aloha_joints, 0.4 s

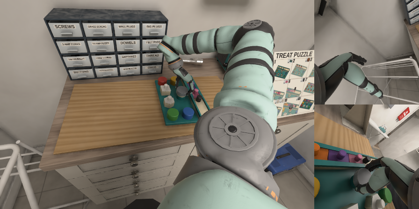R joints 82 101 -100 91 -120 128 -47, 296 -561 72, 0 0 -100, -100 -4 0, 46, tips 13 10 105, 20 68 105, 5 69 105. L joints 115 75 -68 105 125 -108 91, 480 201 369, 0 0 -100, -100 0 0, 81, tips 13 10 103, 18 -89 104, 3 -90 105. Torso joints 272. Base. Head -52 42. Camera 94 -67 491, 39 -58 -71, -78 -62 7
[1.999, 1.316, -1.182, 1.832, 2.187, -1.890, 1.594, 1.00, 0.013, 0.010, 0.103, 0.018, -0.089, 0.104, 0.003, -0.090, 0.105, 1.435, 1.764, -1.746, 1.587, -2.092, 2.239, -0.815, 0.57, 0.013, 0.010, 0.105, 0.020, 0.068, 0.105, 0.005, 0.069, 0.105, 0.272, 0.000, 0.000, 0.000, -0.899, 0.738]

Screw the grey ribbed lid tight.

[1.998, 1.315, -1.183, 1.830, 2.187, -1.890, 1.592, 1.00, 0.013, 0.010, 0.103, 0.018, -0.089, 0.104, 0.003, -0.090, 0.105, 1.269, 1.770, -1.648, 1.343, -1.618, 2.153, -0.265, 0.39, 0.014, 0.026, 0.103, 0.019, 0.061, 0.105, 0.005, 0.060, 0.103, 0.272, 0.000, 0.000, 0.000, -0.897, 0.737]
